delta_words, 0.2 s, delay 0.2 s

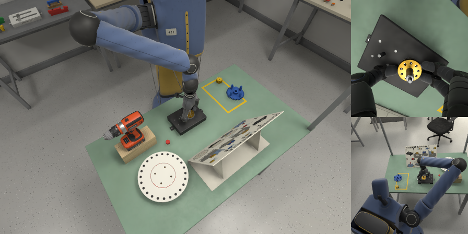R 49 959 655, 1 100 1, 43 -1 90, 53, tips 0 -39 163, 15 37 165, -15 36 165. Base. Camera 1853, -3 83 55, 100 3 0

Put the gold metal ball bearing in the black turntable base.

R up 26 away 1 tipaway 0 open 4t500499500i500501501m500504502 B500500500
